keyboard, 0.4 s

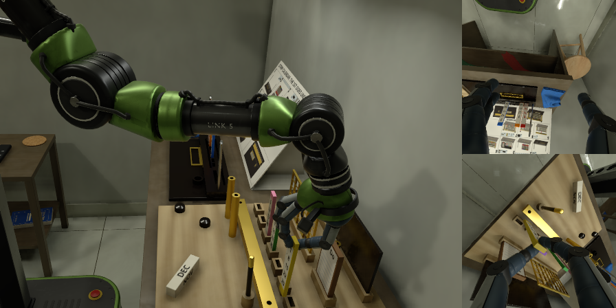R 151 453 531, -21 94 25, -83 -31 46, 13, tips 0 -8 145, 12 8 146, -12 38 146. L -349 464 1171, 47 88 7, -15 0 99, 126, tips 0 72 146, 12 -71 147, -12 -71 147. Base. Camera 1423, 4 48 88, 100 -7 0

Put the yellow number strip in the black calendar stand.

R> a73 r19 w84 k1 q1 j1 x13 L> x1
